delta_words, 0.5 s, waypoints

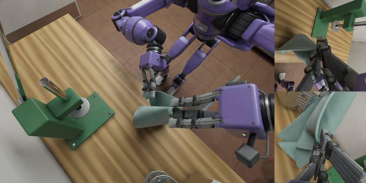R 85 535 196, -10 29 -95, -89 -46 -5, 0. L 127 346 74, -65 75 13, -73 -67 16, 0. Camera 1605, 6 93 36, 100 -7 0

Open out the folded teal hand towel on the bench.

R left 25 up 85 away 19 tipaway 7 cw 6 tipleft 22 L right 30 up 30 near 16 tipaway 2 ccw 3 tipleft 8 open 5
